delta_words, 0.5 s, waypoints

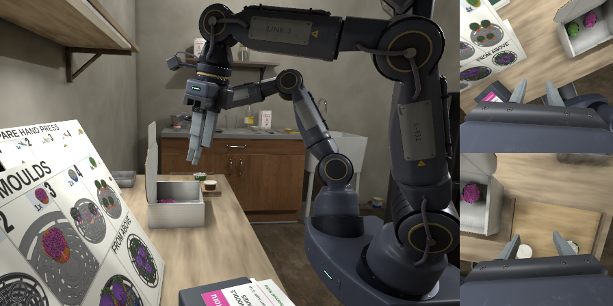R -137 228 1137, -24 96 -10, -39 0 92, 68. L -55 84 606, -15 99 7, 40 0 92, 40. Base. Camera 346, 1 17 99, 100 -3 0

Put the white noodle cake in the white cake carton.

R right 17 down 3 away 89 ccw 6 L right 0
